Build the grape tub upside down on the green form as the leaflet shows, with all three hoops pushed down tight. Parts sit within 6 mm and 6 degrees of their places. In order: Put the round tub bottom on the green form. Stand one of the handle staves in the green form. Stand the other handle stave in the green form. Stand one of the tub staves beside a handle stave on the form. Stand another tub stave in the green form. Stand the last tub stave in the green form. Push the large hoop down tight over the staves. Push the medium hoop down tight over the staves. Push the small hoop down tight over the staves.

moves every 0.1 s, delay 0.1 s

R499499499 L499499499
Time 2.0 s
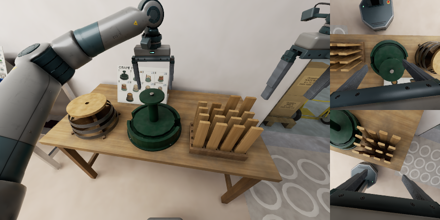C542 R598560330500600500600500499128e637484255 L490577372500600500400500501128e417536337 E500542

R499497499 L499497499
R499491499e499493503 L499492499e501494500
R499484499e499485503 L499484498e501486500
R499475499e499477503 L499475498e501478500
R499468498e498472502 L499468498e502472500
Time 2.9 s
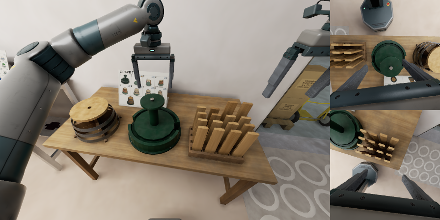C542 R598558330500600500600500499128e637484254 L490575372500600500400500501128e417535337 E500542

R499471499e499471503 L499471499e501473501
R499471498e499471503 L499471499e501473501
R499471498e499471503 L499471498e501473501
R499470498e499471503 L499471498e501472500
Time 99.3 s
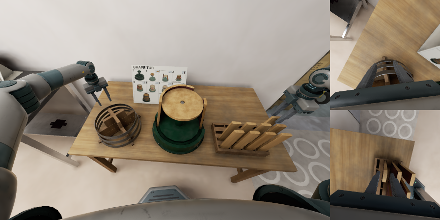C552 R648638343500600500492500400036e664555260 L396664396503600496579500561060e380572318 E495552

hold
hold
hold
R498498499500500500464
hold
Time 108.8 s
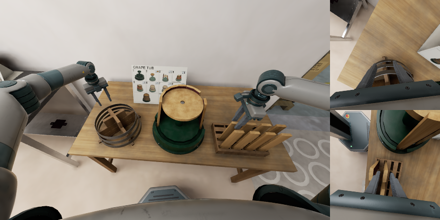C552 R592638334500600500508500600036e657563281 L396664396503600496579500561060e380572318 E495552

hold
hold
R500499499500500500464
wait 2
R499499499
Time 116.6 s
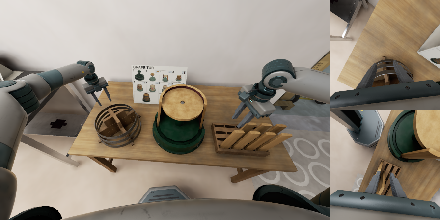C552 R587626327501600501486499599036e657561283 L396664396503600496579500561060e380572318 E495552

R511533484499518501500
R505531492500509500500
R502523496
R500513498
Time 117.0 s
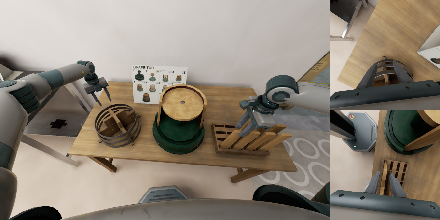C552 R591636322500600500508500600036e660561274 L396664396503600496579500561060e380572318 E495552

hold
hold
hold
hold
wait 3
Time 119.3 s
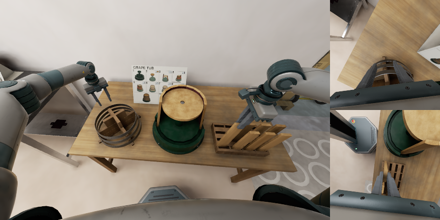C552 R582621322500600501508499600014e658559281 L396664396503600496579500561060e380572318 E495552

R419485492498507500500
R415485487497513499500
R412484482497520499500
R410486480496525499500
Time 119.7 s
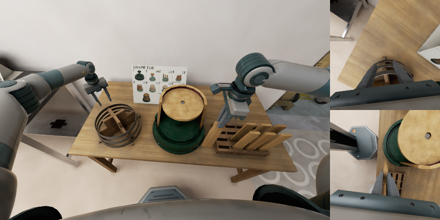C552 R557616320501600498517502599014e642562307 L396664396503600496579500561060e380572317 E495552

R409489481497529500500e407498571
R407493486498530501500
R407496495499531501500
R409498506500532502500
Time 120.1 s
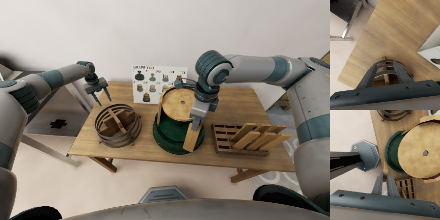C552 R528614316501600495546504589014e613562332 L396665396503600496579500561060e380572317 E495552

R412499519500532502500
R417500534501532503500
R424500547501532503500
R436500555502530502500
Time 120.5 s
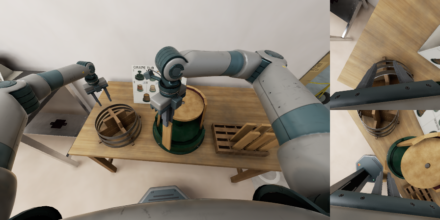C552 R500614322498600495573505568014e585562343 L397665396503600496579500561060e381572317 E495552

R451500558502528502500
R471501556502524502500
R493504550502521502500
R510506541501517501500
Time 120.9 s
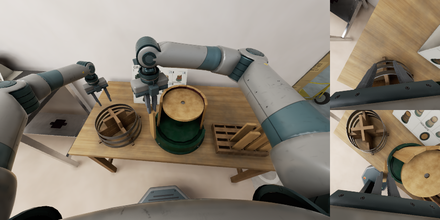C552 R485614340496600497590505544014e572561345 L397665395504600496579500561060e381572317 E495552

R518507530501512501500
R517505519501508500500
R511503509
hold
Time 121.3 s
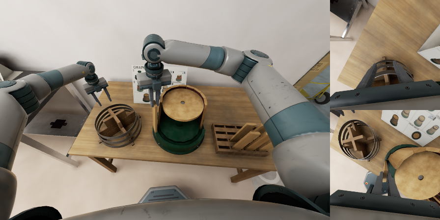C552 R488616349495600498595506531014e575563345 L396665395503600496579500561060e380572317 E495552

hold
hold
hold
hold
hold
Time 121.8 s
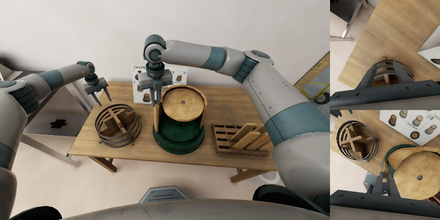C552 R489617350495600499595505530014e576563344 L396665395503600496579500561060e380572317 E495552

hold
R503499499
hold
hold
hold
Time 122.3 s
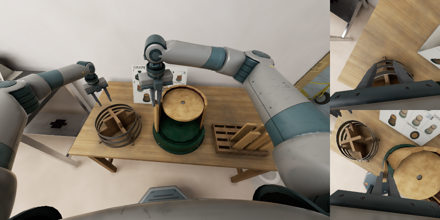C552 R490617350495600499595505530014e577563344 L397665395503600496579500561060e380572317 E495552

hold
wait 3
R506499499500499501500
R510500499
R513503500499499501500
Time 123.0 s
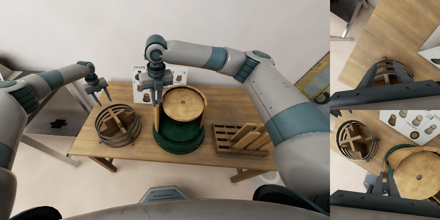C552 R490617350495600499595505531014e577563344 L397665395503600496579500561060e380572317 E495552

R514506501
R512509502499500501500
R510512502500500502500
R508513502500500502500
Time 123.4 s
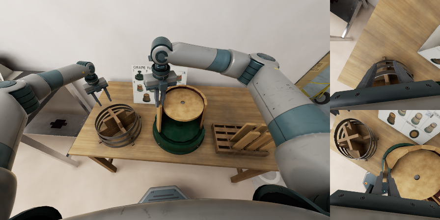C552 R494619350494600498595507531014e581565343 L396665395503600496579500561060e380572317 E495552

R507512502499500502500
R506508502499500503500
R506505502
hold
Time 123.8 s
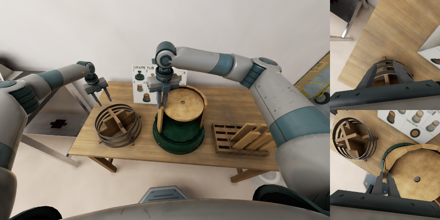C552 R496623351491600497595509531014e585568342 L396665395503600496579500561060e380572317 E495552

R503501500
hold
hold
hold
R501499499500500501522
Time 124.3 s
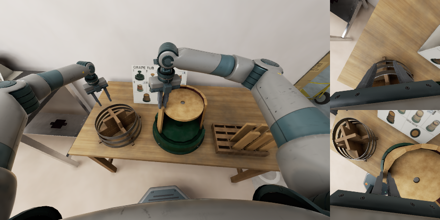C552 R497624352490599497594510531014e587569341 L396665395503600496579500561060e380572317 E495552

hold
hold
R501500499500500500500
R502493499
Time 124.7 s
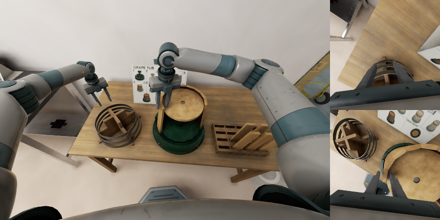C552 R497624352490599497594511531036e587569341 L396665395503600496579500561060e380572317 E495552

R503481499
R510474498500498500500
R521475495501495500500
R539483490502489499500
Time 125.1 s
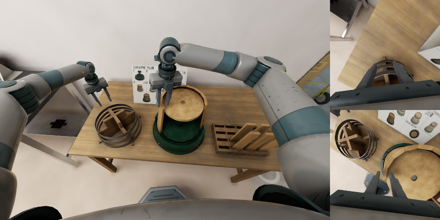C552 R498619352490599497594511532036e588567342 L397665395503600496579500561060e380572317 E495552

R557491484502484499500e550491484
R572496479502479499500
R582499476502476499500
R587500474502475498500
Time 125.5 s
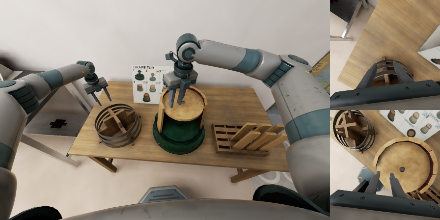C552 R516615347491600498587509548036e601563337 L397664395503600496579500561060e380571317 E495552

R589501474502474498500
R589502473502474497500
R589504473502473497500
R589507473502473497500
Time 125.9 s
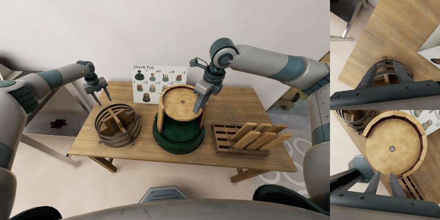C552 R543616339493600498570506571036e626562323 L396664396503600496579500561060e380571317 E495552

R589511474502474498500
R589514474501474498500
R588515474501474497500
R587515474501474497500
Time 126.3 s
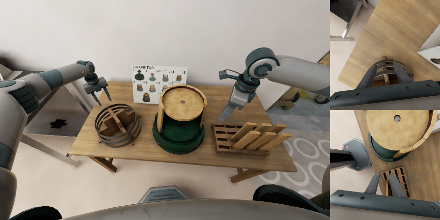C552 R571619332495600499547503588036e648561299 L396664396503600496579500561060e380572317 E495552

R584515475501475497500
R579515477501476497500
R569516479501479497500
R554521483501483498500
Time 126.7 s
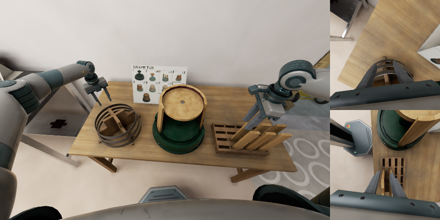C552 R597625324498600499521501598036e661557271 L396664396503600496579500561060e380572318 E495552

R536529488501489498500
R520532493501494499500
R509529497
R503521498
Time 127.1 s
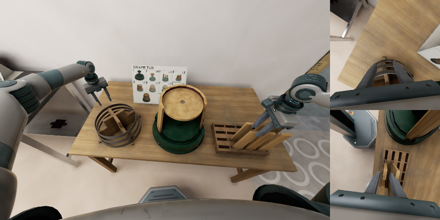C552 R609634321499600500509500600036e665554258 L396664396503600496579500561060e380572318 E495552

hold
hold
hold
hold
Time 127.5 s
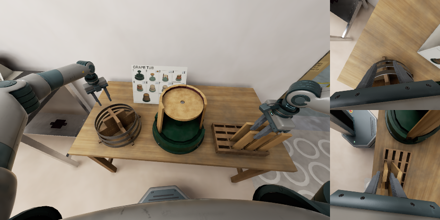C552 R610638320500600500508500600036e665554257 L396664396503600496579500561060e380572318 E495552

hold
hold
hold
R498499500
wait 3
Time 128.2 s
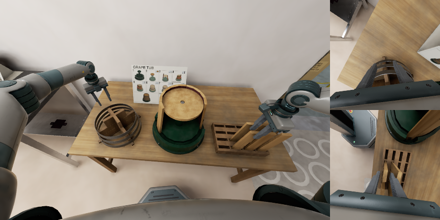C552 R609638321500600500509500600036e665554257 L396664396503600496579500561060e380572318 E495552

R499499499
hold
hold
R499499499500499500464
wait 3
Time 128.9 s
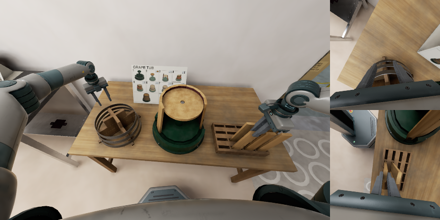C552 R609638321500600500508500600014e665554258 L396664396503600496579500561060e380572318 E495552

R499492498
R499479498
R498464499
R497454499
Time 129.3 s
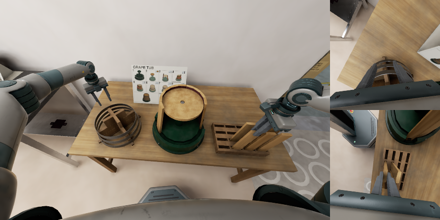C552 R609635321500600500508500600014e665554257 L396664396503600496579500561060e380572318 E495552

R490455498
R476465498
R458476498e493507537
R441484498e486511555
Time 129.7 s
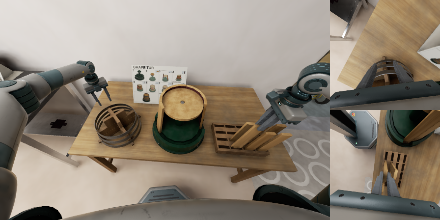C552 R605622321500600500508500600014e665553258 L396664396503600496579500561060e380572318 E495552

R429487497e479513569
R422488496e470514580
R418489495499503500500e459514589
R415489492498507500500e450514593
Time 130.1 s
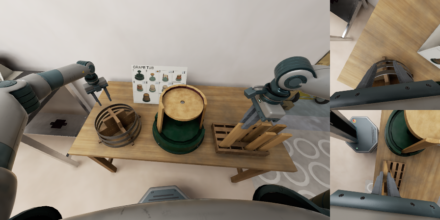C552 R583618320500600500508500600014e659557277 L396664396503600496579500561060e380572318 E495552

R413489489498512500500e438511595
R411489487497516500500e425508594
R409490486497519499500e416505591
R408492487497521499500e408503583
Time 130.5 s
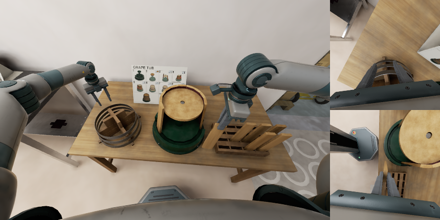C552 R556615318501600498521502598014e642560307 L396664396503600496579500561060e380572317 E495552

R407494489497522500500e403502572
R407495494498523501500
R408496502499524502500
R409496513500524502500
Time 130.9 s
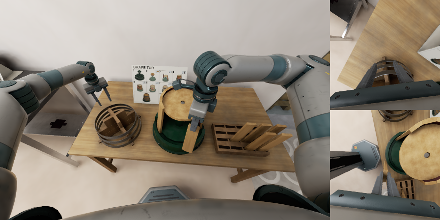C552 R527614315501600495544504590014e612561332 L396664396503600496579500561060e380572317 E495552

R415497523501523502500
R425498532501522503500
R443500538501520503500
R467503541501517502500
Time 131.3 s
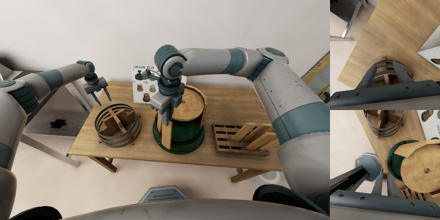C552 R500613323498600495564505576014e585560343 L397664396503600496579500561060e380571317 E495552

R488506540501514502500
R503507533501510501500
R509506524501506501500
hold
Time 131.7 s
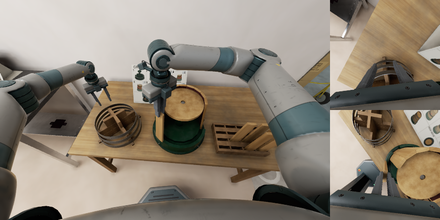C552 R495615335496600496575506566014e581561344 L397664395503600496579500561060e380571317 E495552

hold
R502500501
hold
hold
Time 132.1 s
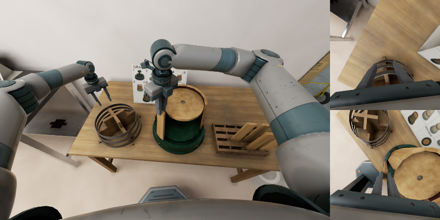C552 R496616337496600496576506565014e583562343 L396664395503600496579500561060e380571317 E495552

hold
hold
hold
R503499499
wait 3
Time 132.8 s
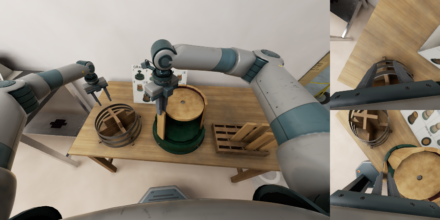C552 R497616337496600496576506565014e583562343 L396664395503600496579500561060e380571317 E495552

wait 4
R505500501500501500500
R509503504
R512505506
R512507507500500501500
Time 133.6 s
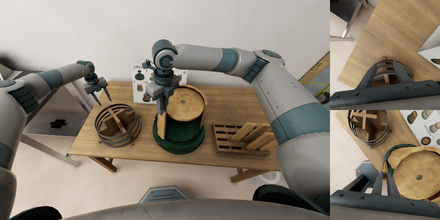C552 R498616338496600496576506565014e584562343 L397664395503600496579500561060e380571317 E495552

R510510506
R508513505500500502500
R506513504499500502500
R505511505
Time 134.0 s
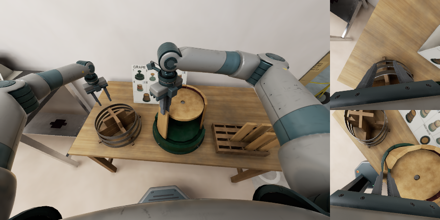C552 R501619340495600496576507564014e588564342 L396664395503600496579500561060e380571317 E495552

R504509505498500502500
R504506504
R503503502
hold
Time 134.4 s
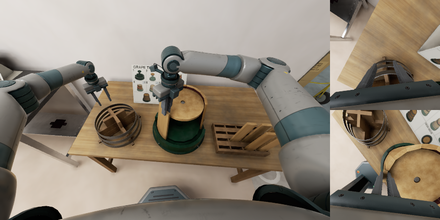C552 R502623342493600494576509564014e591567341 L396664395503600496579500561060e380571317 E495552

hold
hold
R501500499500500500522
hold
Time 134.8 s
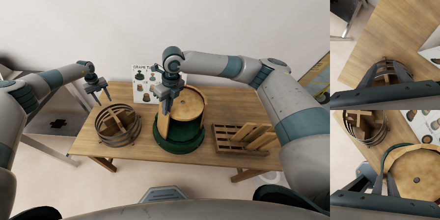C552 R502623342492600494576510564014e591568340 L396664396503600496579500561060e380571317 E495552

R501500499
hold
R501493499
R502481500
